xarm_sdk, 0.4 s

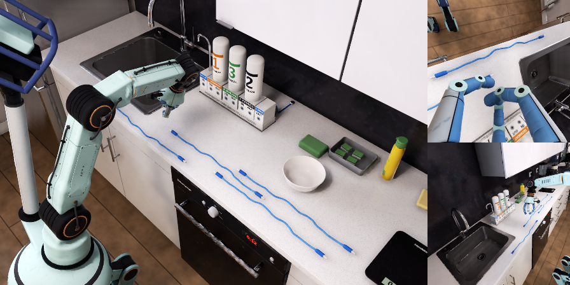R 438 186 1072, -13 43 -89, 62 74 27, 22, tips 0 -17 140, -14 -8 118, -21 12 147. Base. Camera -101 -887 2080, 41 58 -71, 82 -58 0
arm.set_servo_cartesian([437.5, 186.3, 1071.8, 163.4, -21.1, 146.3])
arm.set_gripper_position(135)
arm.move_thumb(0.0, -16.7, 140.0)
arm.move_index(-14.1, -8.3, 117.5)
arm.move_middle(-21.3, 12.3, 146.8)
base.move(0.0, 0.0, 0.0)

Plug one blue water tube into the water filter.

arm.set_servo_cartesian([474.0, 168.5, 1044.5, 160.7, -27.6, 137.7])
arm.set_gripper_position(133)
arm.move_thumb(0.0, -17.1, 140.2)
arm.move_index(-14.0, -8.3, 117.5)
arm.move_middle(-21.8, 12.7, 147.2)
